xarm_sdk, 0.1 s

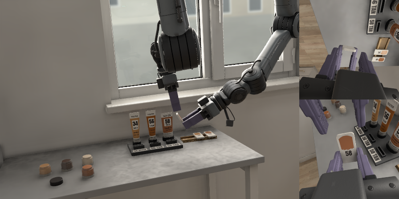R 234 11 888, 51 70 -49, 81 -59 0, 33. L 254 37 956, -10 -13 -99, 81 -59 0, 47. Base. Camera -583 739 1211, 80 -56 -20, -59 -81 -8
right.set_servo_cartesian([234.1, 10.5, 888.0, -179.7, -60.5, 53.4])
right.set_gripper_position(297)
left.set_servo_cartesian([254.4, 37.5, 956.1, 179.9, 9.5, 53.7])
left.set_gripper_position(423)
base.move(0.0, 0.0, 0.0)

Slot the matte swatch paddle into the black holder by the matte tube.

right.set_servo_cartesian([234.3, 10.3, 888.0, -179.7, -60.5, 53.3])
right.set_gripper_position(0)
left.set_servo_cartesian([253.7, 36.6, 951.1, 179.9, 9.5, 53.7])
base.move(0.0, 0.2, 0.0)
